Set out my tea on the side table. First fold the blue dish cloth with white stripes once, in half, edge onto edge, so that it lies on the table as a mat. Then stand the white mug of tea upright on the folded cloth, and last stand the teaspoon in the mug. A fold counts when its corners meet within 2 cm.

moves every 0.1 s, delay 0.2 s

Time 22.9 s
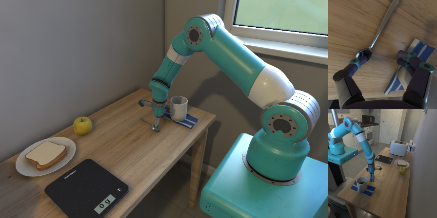C532 R494639433495597525521476595060t500462616i510536616m490536616e527532390

R481488509491526500500i500490499m500490499
R479494511489530501500t500505499i500498499m500498499
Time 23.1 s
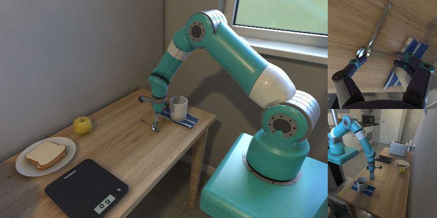C532 R493633434497597524525477594051t500462615i510527610m490527610e528530389

R479497512488531502500t500515494i500493497m500493497
R480497511489530503500t500508494i500495500m500496500
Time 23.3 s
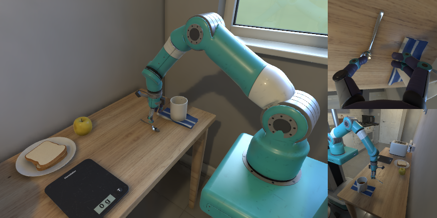C532 R490630436501598519542483589045t500463615i510522609m490522609e526533390

R484498508492524503500t500510495i500496501m500496501
R489498506495516503500t500507498
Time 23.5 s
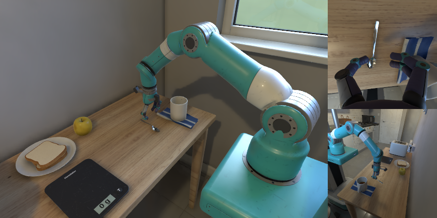C532 R485630438503600510561491579038t500468613i510520608m490520608e524540393

R494499504497509502500t500506499
R497499502499505501500t500504500
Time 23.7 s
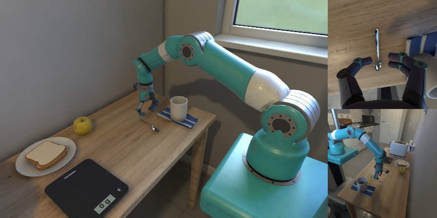C532 R482629440502600503575497566029t500474609i510517609m490517608e523546396

Rt500504500
Rt500505498i500495498m500495498
